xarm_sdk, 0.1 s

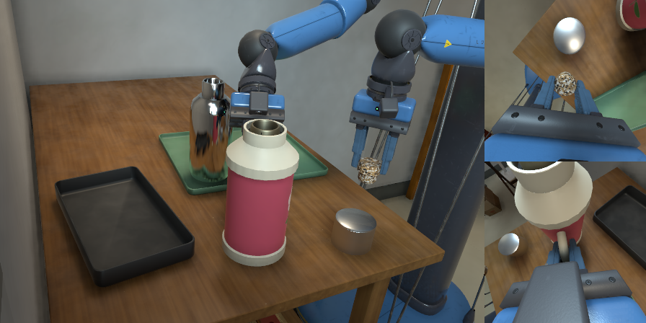R 568 -47 120, 41 58 -71, 82 -58 0, 18. L 388 59 125, 0 1 -100, 46 -89 0, 40. Base. Camera 1001 454 461, -56 -69 -46, -80 60 7
right.set_servo_cartesian([567.6, -47.0, 120.2, 179.9, -45.1, 55.0])
right.set_gripper_position(164)
left.set_servo_cartesian([387.7, 59.2, 124.7, -179.7, -0.1, 27.2])
left.set_gripper_position(358)
base.move(0.0, 0.0, 0.0)

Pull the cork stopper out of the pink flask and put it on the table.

right.set_servo_cartesian([567.3, -47.3, 121.0, 179.9, -45.1, 55.0])
right.set_gripper_position(3)
left.set_servo_cartesian([359.3, 65.0, 83.4, -179.7, -0.1, 21.7])
left.set_gripper_position(272)
base.move(-0.1, 0.0, 0.0)
